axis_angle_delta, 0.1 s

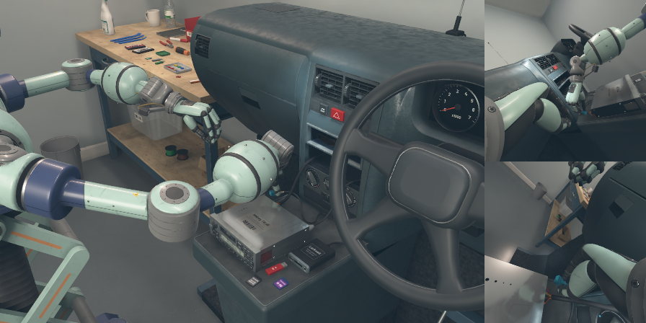R 679 -320 49, 24 -9 -97, 37 93 1, 3, tips 15 33 125, 16 57 126, 7 45 63, -10 42 56. L 586 -149 166, 24 -42 -87, -46 74 -49, 0, tips 14 -43 123, 21 -51 126, 4 -49 125, -12 -51 122. Camera 0 -1102 713, 51 71 -49, 80 -60 -2

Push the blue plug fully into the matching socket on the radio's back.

right position: -0.1 -0.3 0.1; rotation: 0.00 0.02 1.00 5.5; gripper: 0.0; thumb: 0.1 1.1 -0.3; index: 0.2 -1.0 -0.4; middle: 0.0 0.0 0.0; ring: 0.0 0.0 0.0
left position: 0.9 -1.9 -1.2; rotation: -0.45 -0.27 -0.85 5.2; thumb: 0.1 -0.7 -0.2; index: -0.1 0.6 -0.2; middle: 0.0 0.1 -0.1; ring: 0.0 0.0 0.0
